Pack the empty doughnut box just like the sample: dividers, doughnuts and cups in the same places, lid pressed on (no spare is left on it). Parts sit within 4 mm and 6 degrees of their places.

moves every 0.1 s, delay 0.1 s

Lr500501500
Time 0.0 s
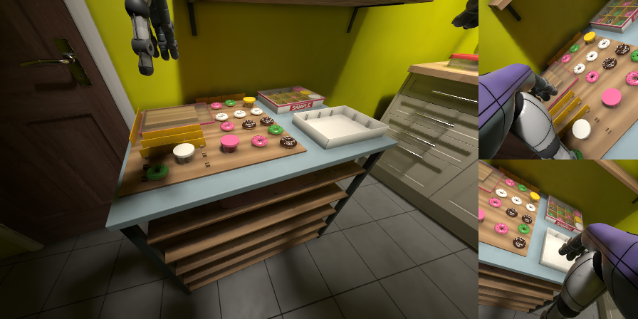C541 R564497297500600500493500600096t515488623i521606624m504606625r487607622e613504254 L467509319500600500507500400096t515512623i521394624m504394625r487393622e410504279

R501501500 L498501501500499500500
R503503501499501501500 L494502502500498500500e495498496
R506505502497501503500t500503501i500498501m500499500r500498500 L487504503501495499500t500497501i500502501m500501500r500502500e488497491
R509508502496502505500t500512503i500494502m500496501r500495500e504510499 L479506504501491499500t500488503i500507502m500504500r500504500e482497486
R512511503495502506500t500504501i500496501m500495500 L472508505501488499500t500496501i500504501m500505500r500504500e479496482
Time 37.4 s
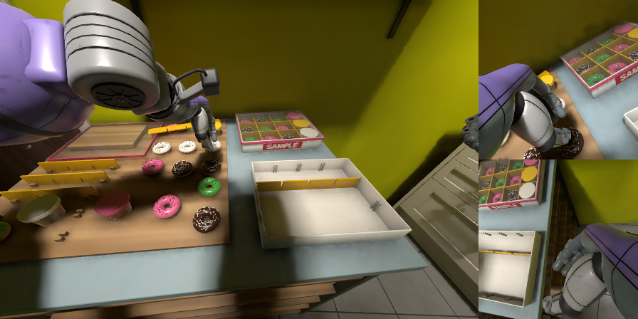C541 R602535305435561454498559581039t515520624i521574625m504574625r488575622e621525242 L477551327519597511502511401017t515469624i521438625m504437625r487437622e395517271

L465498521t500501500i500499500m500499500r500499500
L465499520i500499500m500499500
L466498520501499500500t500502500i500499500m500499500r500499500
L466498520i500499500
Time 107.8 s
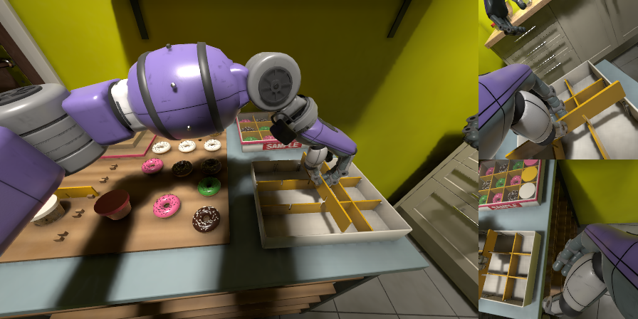C541 R602534305435561454498559581039t515520624i521574625m504574625r488575622e621525242 L538560305512599496401512496000t515459623i523445625m506446624r489457555e437526294

hold
L500500501
L500500501
L500501501501500500500
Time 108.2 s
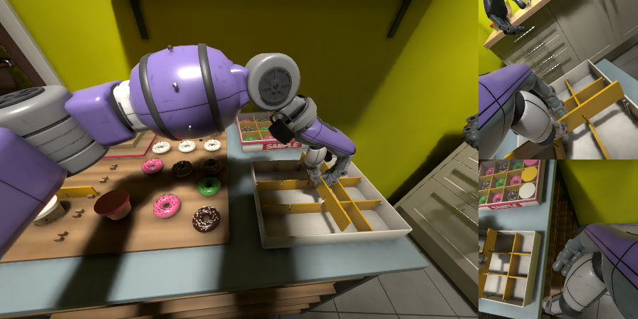C541 R602534305435561454498559581039t515520624i521574625m504574625r488575622e621525242 L538560305512599496401512497000t515459623i523445625m505446624r489457555e437526294

L500502501
L500502500502500500500
L500502499
hold
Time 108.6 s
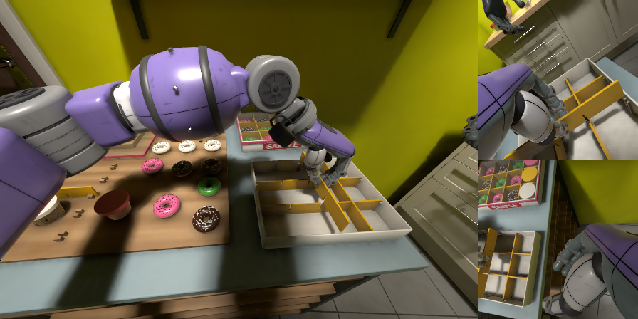C541 R602534305435561454498559581039t515520624i521574625m504574625r488575622e621525242 L538561305512599499401512497000t515459623i523445625m505446624r489457555e437526294

L500501499501500500500
hold
L500501500
hold
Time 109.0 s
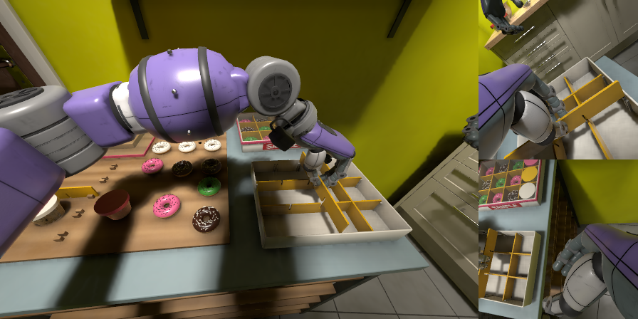C541 R602534305435561454498559581039t515520624i521574625m504574625r488575622e621525242 L538561305512599499401512497000t515459623i523445625m505446624r489457555e436526294

hold
Lt500489496m500506497
hold
L500500499
L500500499500500501500
hold
L501501500
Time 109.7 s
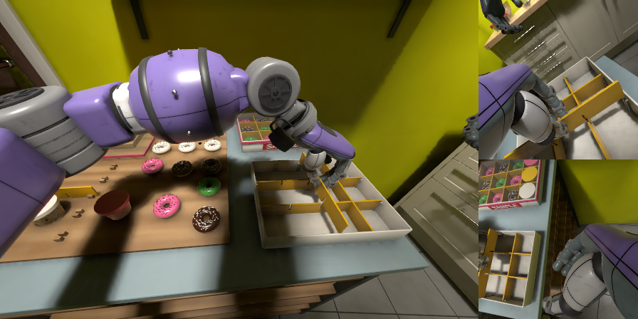C541 R602534305435561454498559581039t515520624i521574625m504574625r488575622e621525242 L538562305511599499401511497000t515459623i523445625m505446624r489457555e437526294

L501501500501501501500
hold
hold
hold
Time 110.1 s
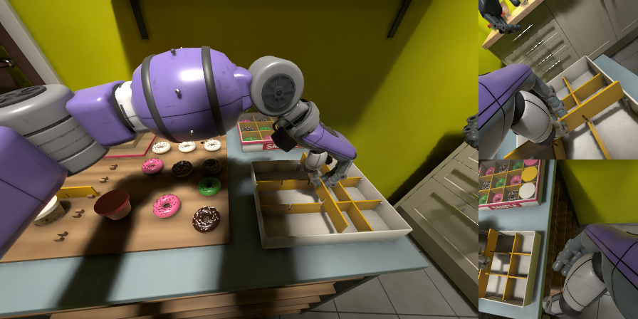C541 R602534305435561454498559581039t515520624i521574625m504574625r488575622e621525242 L538562305510600500401510498000t515459623i523445625m505446624r489457555e437526294

hold
L500501500
L500501500499501500500
L500501500
L500501500500501500500
hold
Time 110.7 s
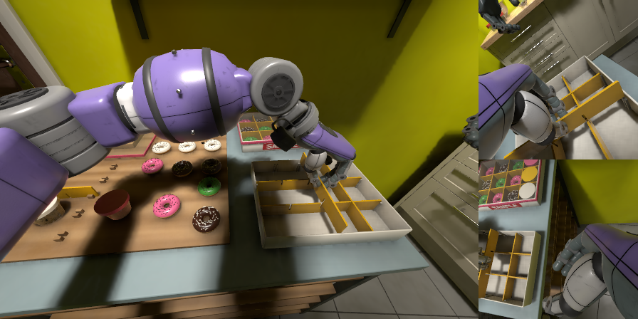C541 R602534305435561454498559581039t515520624i521574625m504574625r488575622e621525242 L538562305510600499400510499000t515459623i523445625m505446624r489457555e438526294

hold
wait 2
L500501500
L500501501
L500501501
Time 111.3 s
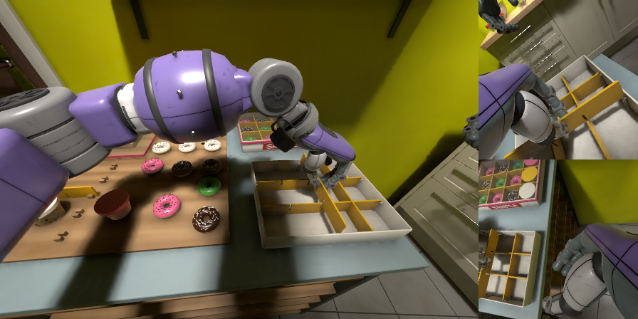C541 R602534305435561454498559581039t515520624i521574625m504574625r488575622e621525242 L538563305510600500400510500000t515459623i523445625m505446624r489457555e438527294

L500501500
L500502500
L500502500
L500503500
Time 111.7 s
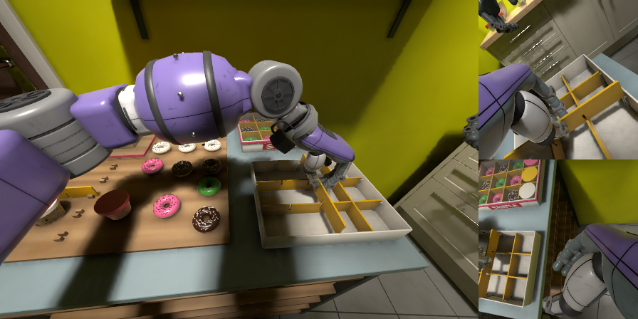C541 R602534305435561454498559581039t515520624i521574625m504574625r488575622e621525242 L538563305510600500400510500000t515459623i523445625m505446624r489457555e438527294

L500503500
L499503500
hold
hold
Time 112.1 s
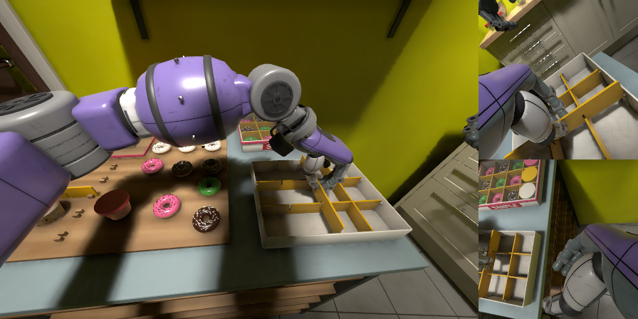C541 R602534305435561454498559581039t515520624i521574625m504574625r488575622e621525242 L538564305510600500400510500000t515459623i523445625m505446624r489457555e437528294

hold
L500501500
L500502500
L500503500
L500504500
L500505500
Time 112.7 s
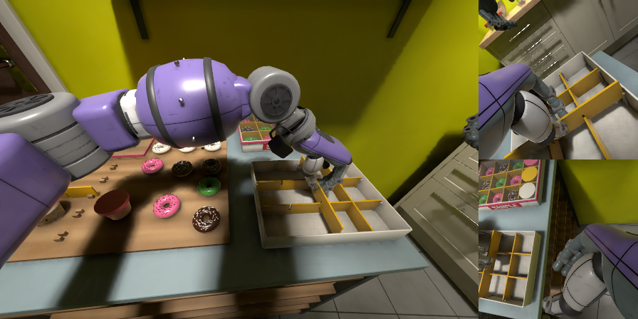C541 R602534305435561454498559581039t515520624i521574625m504574625r488575622e621525242 L538565305510600500400510500000t515459623i523445625m505446624r489457555e437528294

L500505500
L500505499
L500504499
L500504500
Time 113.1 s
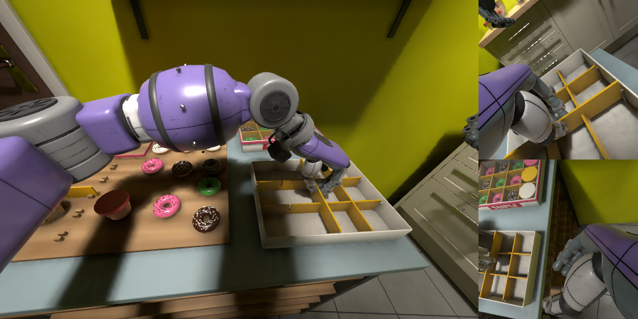C541 R602534305435561454498559581039t515520624i521574625m504574625r488575622e621525242 L538568305510600500400510500000t515459623i523445625m505446624r489457555e437530294

L500505500
L500505500
L500505500
L500505500
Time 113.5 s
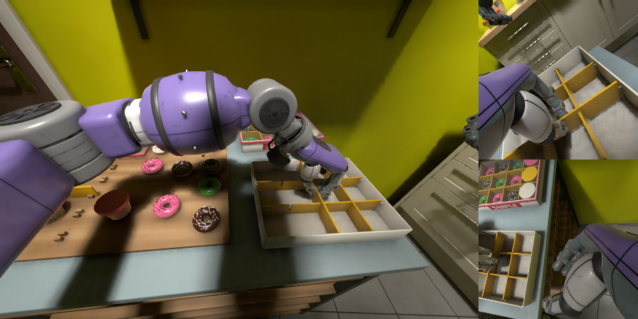C541 R602534305435561454498559581039t515520624i521574625m504574625r488575622e621525242 L538569305510599500401510500000t515459623i523445625m505446624r489457555e437531294

L500505500e500499500
hold
L500500500
hold
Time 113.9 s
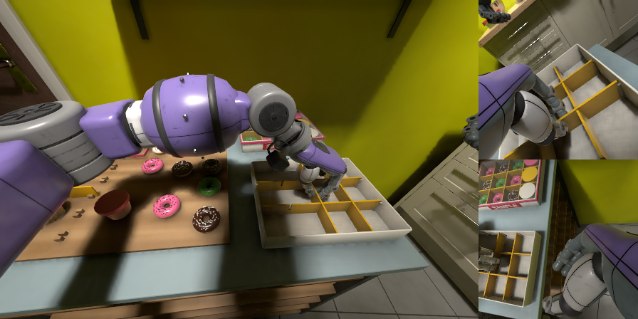C541 R602534305435561454498559581039t515520624i521574625m504574625r488575622e621525242 L538570305510599500401510500000t515459623i523445625m505446624r489457555e437530294

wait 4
Lt500491497i500504499m500504498
Lt500496499i500502500m500502500
Lt500501500i500499500m500499500
Lt500501500
Lt500502500i500498500m500498500
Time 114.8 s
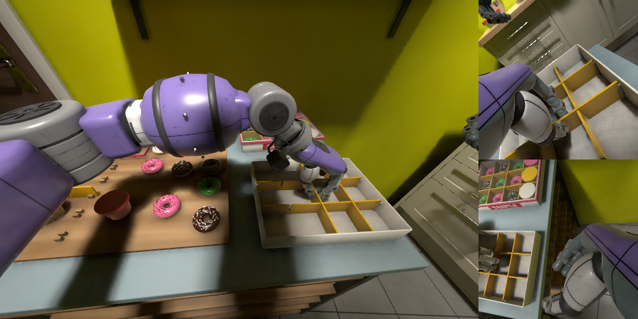C541 R602534305435561454498559581039t515520624i521574625m504574625r488575622e621525242 L538570305510600500400510500002t515461623i524444625m505445624r489457555e437530294

Lt500502500i500498500m500498500
Lt500504500i500496500m500496500
Lt500504500m500496500r500501503
Lt500504500i500497500m500496500r500501505
Lt500504501i500498500m501497501r500501505
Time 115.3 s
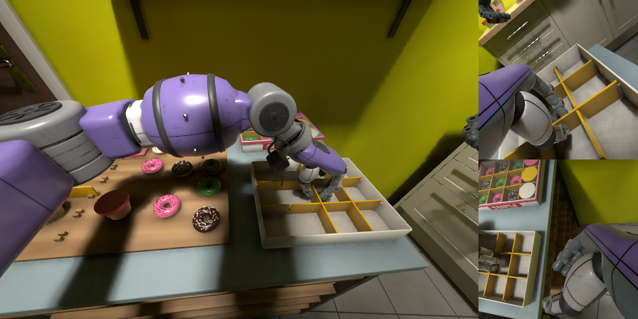C541 R602534305435561454498559581039t515520624i521574625m504574625r488575622e621525242 L538570305510600500400510500010t515465623i524440625m505440624r489457557e437530294

Lr501501505
Lr501501505
Lr500501504
Lr500501503
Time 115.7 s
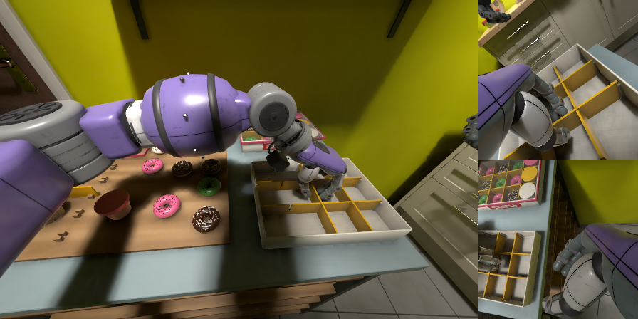C541 R602534305435561454498559581039t515520624i521574625m504574625r488575622e621525242 L538570305510600500400510500015t515468624i524438625m506438625r490459564e437530294

hold
hold
L500496500t500501500
L500491500
L499483500
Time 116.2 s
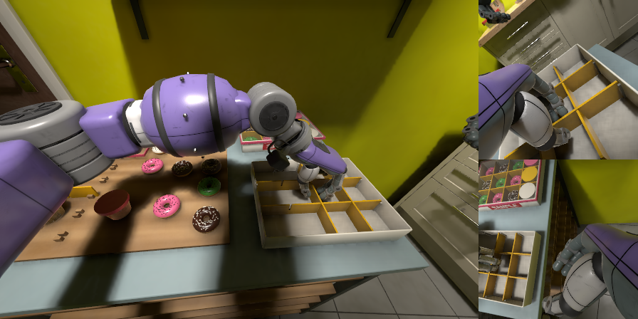C541 R602534305435561454498559581039t515520624i521574625m504574625r488575622e621525242 L538569305510599500401510500016t515469624i524438625m506438625r490460566e437530294

L498475500
L489472502500497501500
L478475504499493501500
L468483506499489501500
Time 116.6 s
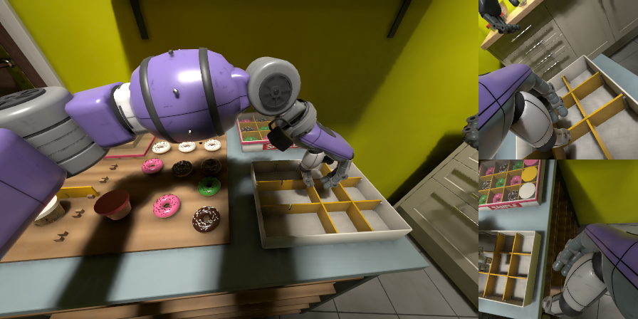C541 R602534305435561454498559581039t515520624i521574625m504574625r488575622e621525242 L535559306509600500400509497016t514469624i524438625m506438625r490460566e433524293

L463492507499487501500
L461497507500487501500
L460498507500487501500e465493486
L460498507499486501500
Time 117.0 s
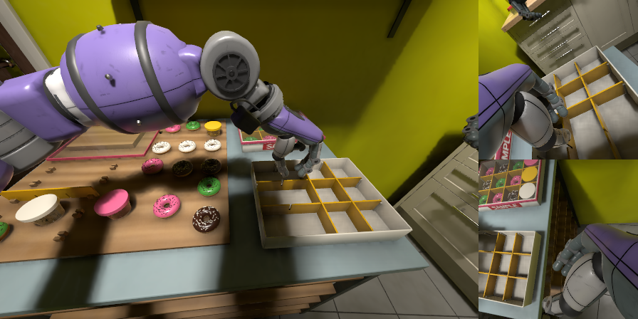C541 R602534305435561454498559581039t515520624i521574625m504574625r488575622e621525242 L519556308508600501403508478016t514469624i524438625m506438625r490460566e418521288

L460498506499486502500
L459498507500486502500
L460498508500486501500
L460497508499486501500e472496479
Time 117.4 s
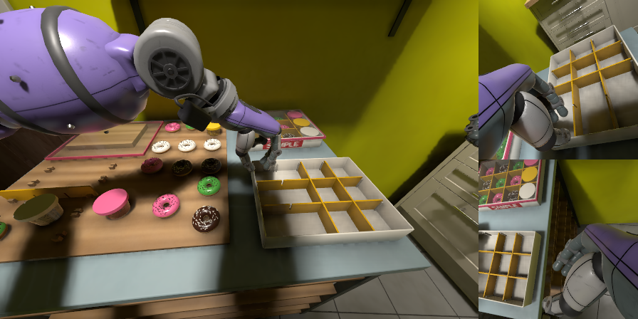C541 R602533304435561454498559581039t515520624i521574625m504574625r488575622e621525243 L502554311506600502409507458016t514469624i524438625m506438625r490460566e404520280

L460497506499487502500
L460497506499487502500
L460498505499486501500
L460498505500486501500
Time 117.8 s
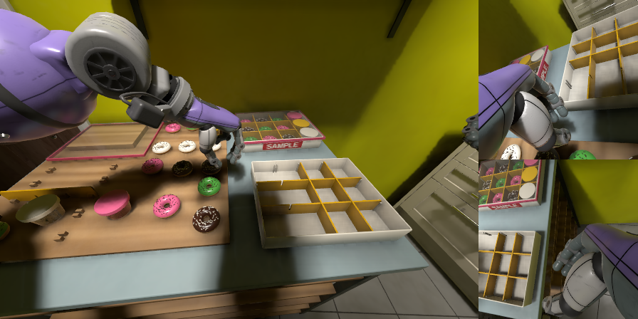C541 R602534305435561454498559581039t515520624i521574625m504574625r488575622e621525242 L485554314505600502420505441016t514469624i524438625m506438625r490460566e393520270

L459498503500486502500e477498474
L460499501499486502500
L461500500499487501500
L460500499500487501500
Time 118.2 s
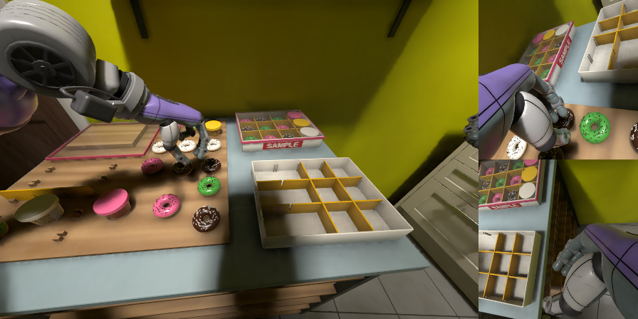C541 R602533304435561454498559581039t515520624i521574625m504574625r488575622e621525242 L468552315503600502434503425016t514469624i524438625m506438625r490460566e384520259

L459500498500487500500
L460500497500488500500e484502470
L460501495500488501500
L460501494500488501500
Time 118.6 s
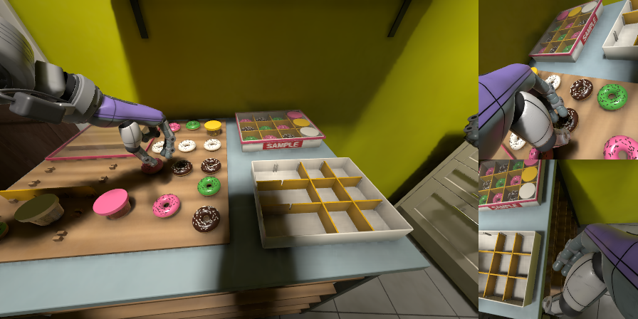C541 R602534305435561454498559581039t515520624i521574625m504574625r488575622e621525242 L450553314502600503449504414016t514469624i524438625m506438625r490460566e377522246

L460502494500489500500
L459502494500488500500
L460502493499488500500
L461501493499489500500
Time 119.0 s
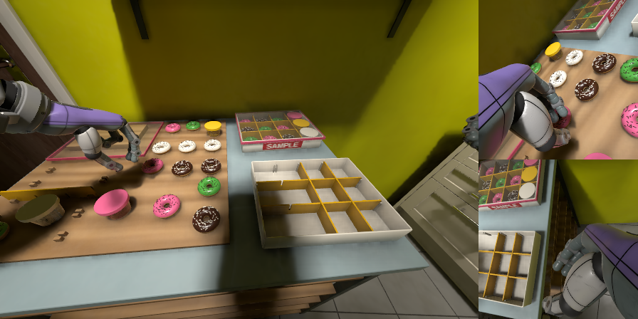C541 R602534305435561454498559581039t515520624i521574625m504574625r488575622e621525242 L433554311502600503465504407016t514469624i524438625m506438625r490460566e373525233

L461501494500489501500
L459501494500488501500
L459501494500488500500
L458501493500488500500
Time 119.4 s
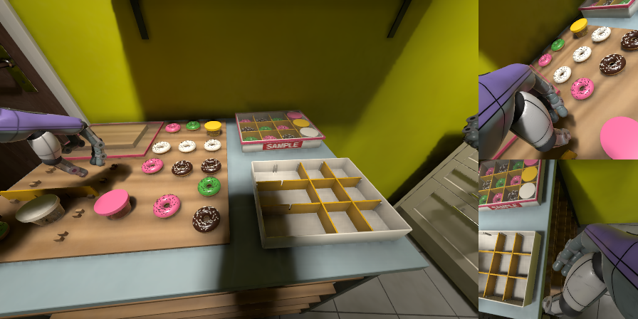C541 R602534305435561454498559581039t515520624i521574625m504574625r488575622e621525242 L416554309501600503481503402016t514469624i524438625m506438625r490460566e371527221

L459502493500488500500
L459503493500487501500
L461505494500487501500
L467511495500490500500
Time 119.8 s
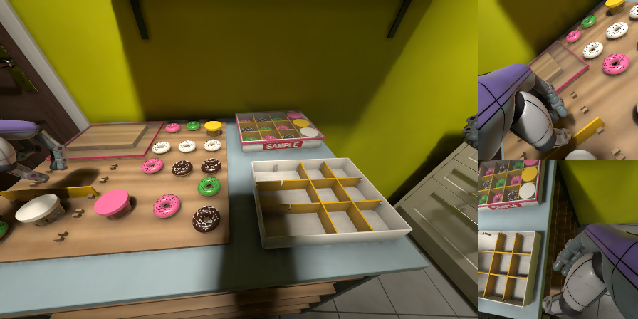C541 R602534305435561454498559581039t515520624i521574625m504574625r488575622e621525242 L398555306500600503499503400016t514469624i524438625m506438625r490460566e371529212

L475515497500494500500e500506489
L484515499
L490510501
L495505500500499500500
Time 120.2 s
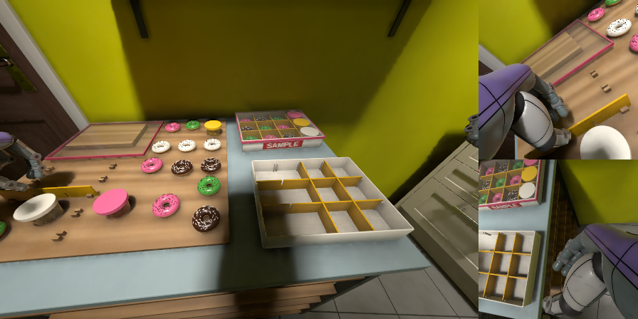C541 R602533304435561454498559581039t515520624i521574625m504574625r488575622e621525242 L388560304500600503507503400016t514469624i524438625m506438625r490460566e371529208

hold
L500501500
hold
hold
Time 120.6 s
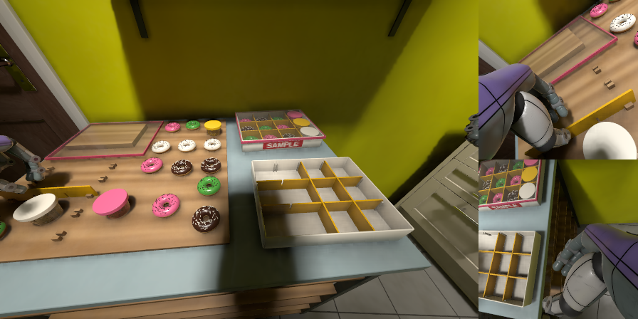C541 R602533304435561454498559581039t515520624i521574625m504574625r488575622e621525243 L388561304500600503508503400016t514469624i524438625m506438625r490460566e371529207

L501501500
L501503500i500499500
L501504501t501499500
L500505501500500501500
L501506501
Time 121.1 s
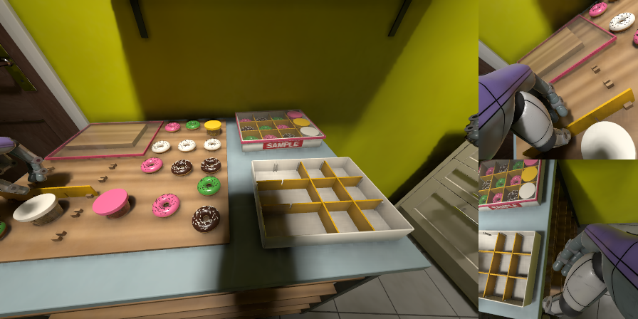C541 R602533304435561454498559581039t515520624i521574625m504574625r488575622e621525243 L388562305500600503508503400016t515469624i524438625m506438625r490460566e371529207

L501506501
L501506501t500498499m500501499
L500506500t499500500i500499500m500501500
L500506500t500499500i500499500
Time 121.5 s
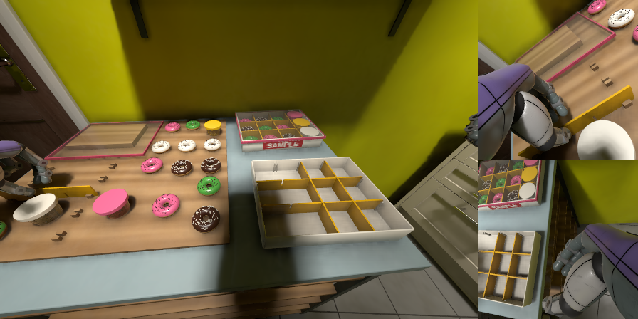C541 R602533304435561454498559581039t515520624i521574625m504574625r488575622e621525243 L388565305499600503508503400014t515467624i524437625m506439625r490460566e371529207

L500506500t500494499i499502500m500503500r500500499
L500506500t500501500i500499500m499500500r500500501
L500506500t500496499i500502500m500502499r500500499
L500505500t500503501m500498500r500500501
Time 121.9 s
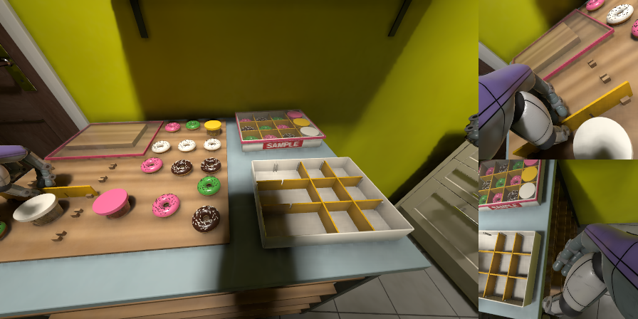C541 R602533304435561454498559581039t515520624i521574625m504574625r488575622e621525243 L388568305499600503508503400012t515466624i523437625m506440625r490460566e371529207

L500504500
L500503500
hold
hold
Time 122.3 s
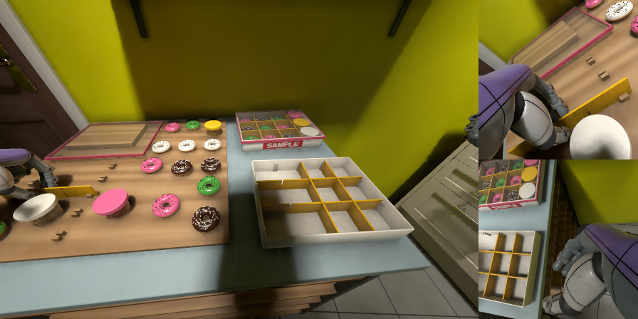C541 R602533304435561454498559581039t515520624i521574625m504574625r488575622e621525243 L388569305500600503508503400014t515467624i523439625m506439625r490460566e371529207

hold
Lt500499500i500501500m500501500
Lt500495499r500500499
Lt500498500
Lt500498499
Lt501493498i500503499m500504499r500500498
Lt500501500i500500501m500500501r500500501
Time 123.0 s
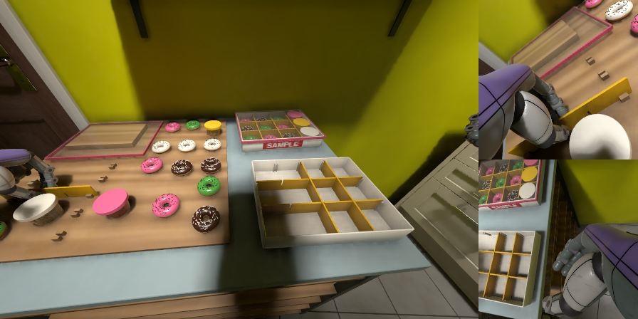C541 R602533304435561454498559581039t515520624i521574625m504574625r488575622e621525243 L388569305499600503508503400009t515464624i523440625m506440625r490460565e371529207

Lt500497499i500501499m500501499r500499500
Lt501492497i499504498m500504498r500499498
Lt500500501i500503500m500503500r500500501
Lt500502501i500500501m500500501r500501501
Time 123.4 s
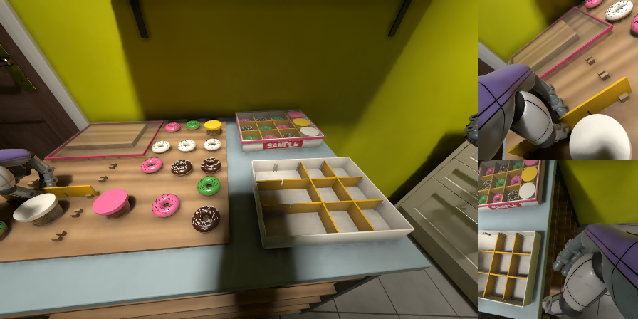C541 R602533304435561454498559581039t515520624i521574625m504574625r488575622e621525243 L388569305499600503508503400001t516458622i523443624m506443624r490459564e371529207

Lt500496499i500502500m500502499r500500499
Lt501486495i499507498m499507497r500500497
Lt501487495r500500497
Lt501490496r500500497
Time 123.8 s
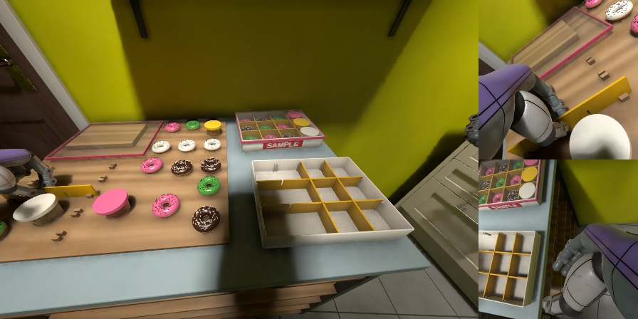C541 R602533304435561454498559581039t515520624i521574625m504574625r488575622e621525243 L388569305499600503508503400000t516458622i523444625m506444624r490459563e371530207

Lt501489496i499507498r500500497
Lr500500497
Lm500506498r500499497
hold
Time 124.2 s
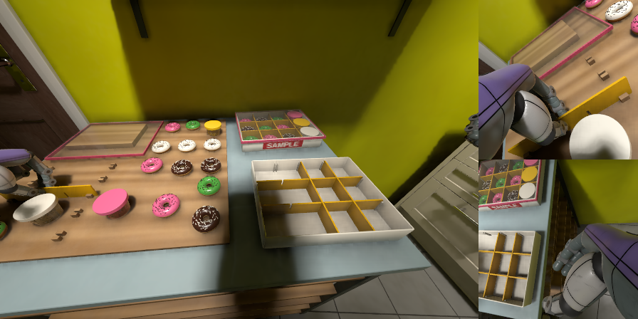C541 R602533304435561454498559581039t515520624i521574625m504574625r488575622e621525243 L388569305500600503508503400000t515458623i524445625m505445624r490459559e371529207

hold
Lt501487495i498507497m500507497r500499498
hold
hold
L499498500
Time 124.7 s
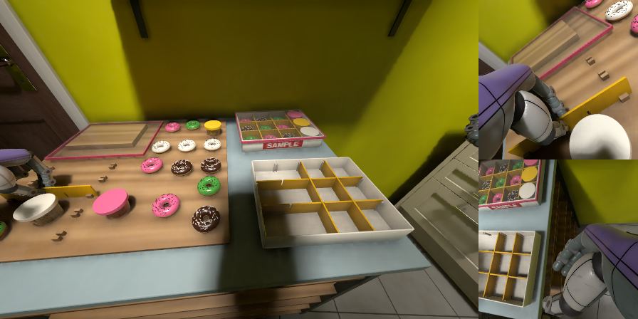C541 R602533304435561454498559581039t515520624i521574625m504574625r488575622e621525243 L388569305499600503508503400000t515459623i523445625m506445624r490458556e371529207

L499496500
L499490500501500500500
L500485500
L502480500502501501500
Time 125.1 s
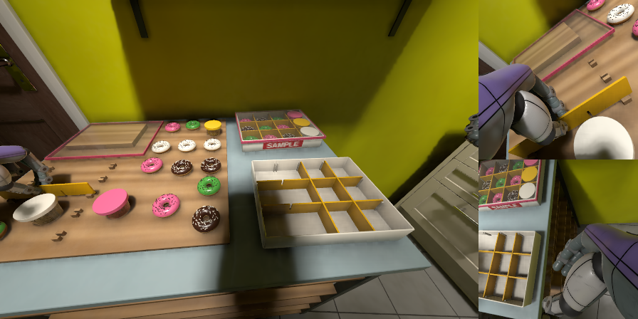C541 R602533304435561454498559581039t515520624i521574625m504574625r488575622e621525243 L388565305499600504508504400000t515459623i523445625m506445624r490458556e371529207

L504477502502502501500
L509475503503504500500
L514478504503505500500
L522484504502508500500
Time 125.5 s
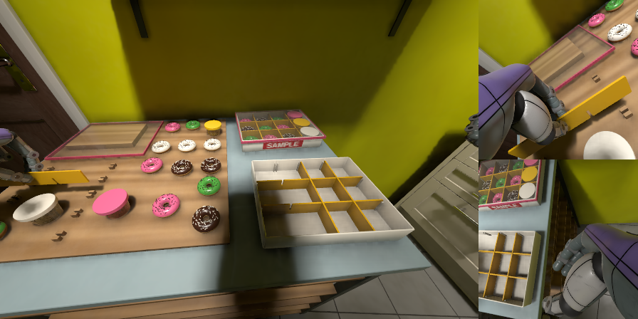C541 R602533304435561454498559581039t515520624i521574625m504574625r488575622e621525243 L392555306499600508503508400000t515459623i523445625m506445624r490458556e371529209

L527492505500510500500
L531497506500512500500
L532500506500512500500
L532500506500512499500
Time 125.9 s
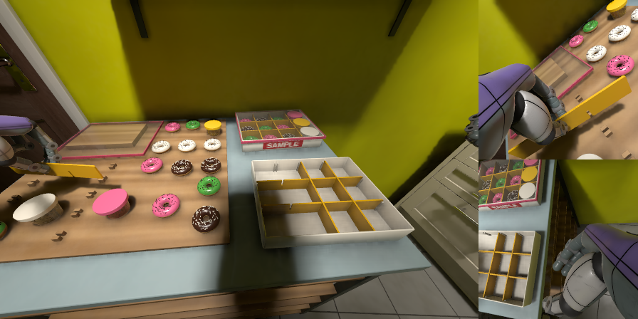C541 R602533304435561454498559581039t515520624i521574625m504574625r488575622e621525243 L404553309500600509487509401000t515459623i523445625m506445624r490458556e371528215

L532499506500512499500
L530499506500512500500e501494518
L529499506500511500500
L530499507500512500500
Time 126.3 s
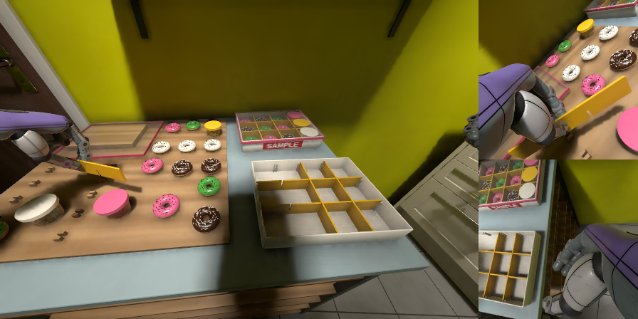C541 R601534305435561454498558581039t515520624i521574625m504574625r488575622e621525242 L417554312502600508470509405000t515459623i523445625m506445624r490458556e371528223

Re500502500 L530500507500512500500e503495521
L531500506500512499500
L531500505500512499500
L531501504500511500500
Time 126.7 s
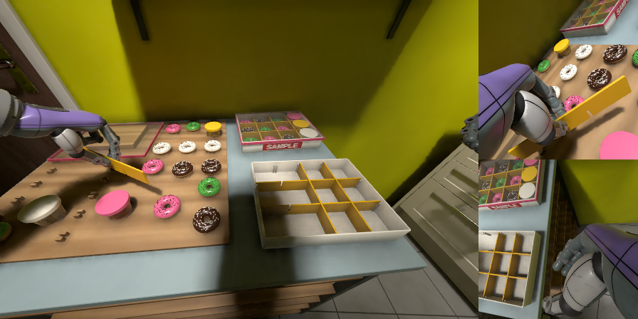C541 R602535305435561454498559581039t515520624i521574625m504574625r488575622e621526243 L430555314504600508453508412000t515459623i523445625m506445624r490458556e372526232

L531500503500511500500
Re500501500 L531499502500512500500e506494521
L531499501500512500500
L531499501500512499500
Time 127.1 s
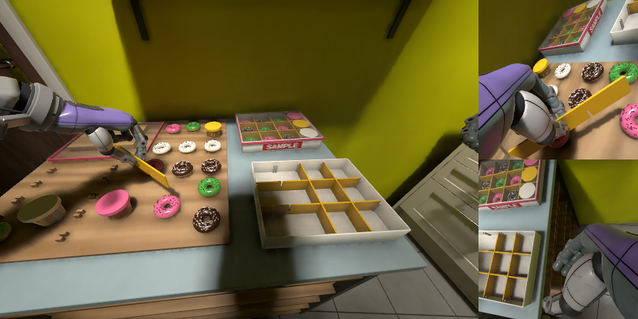C541 R602535305435561454498559581039t515520624i521574625m504574625r488575622e621526243 L444554315504600507439508421000t515459623i523445625m506445624r490458556e375524241

L531500502500512499500
L532500502500511500500
L532499501501510500500
L532499499501510500500e512494522
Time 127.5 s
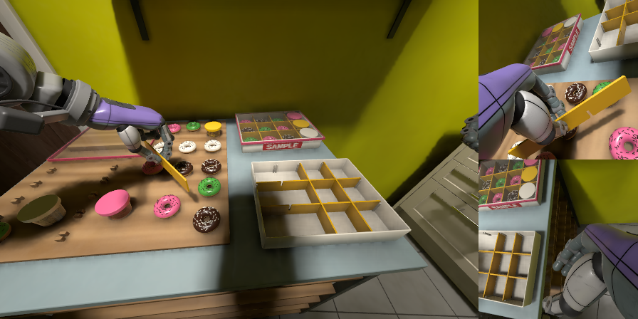C541 R601535305435561454498559581039t515520624i521574625m504574625r488575622e621526243 L457554316506600506427508432000t515458623i523445625m506445624r490458556e379523252

L531500498500511499500
L531500497500511499500
L532502496500510500500
L532502495500510500500
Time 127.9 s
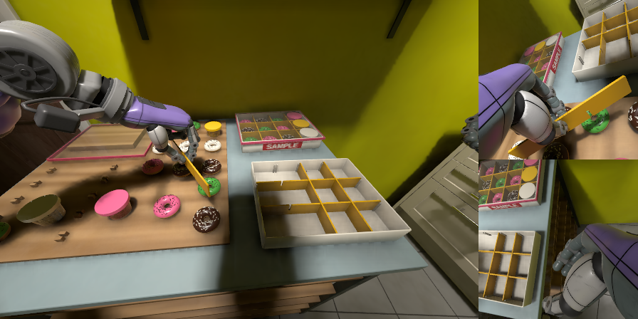C541 R602534305435561454498559581039t515520624i521574625m504574625r488575622e621526243 L471554315507600506417509445000t515458623i523445625m506445624r490458556e385522261

L532501495500511500500
L532499494500511500500e518495521
L533499493500510499500
L532499493500510499500
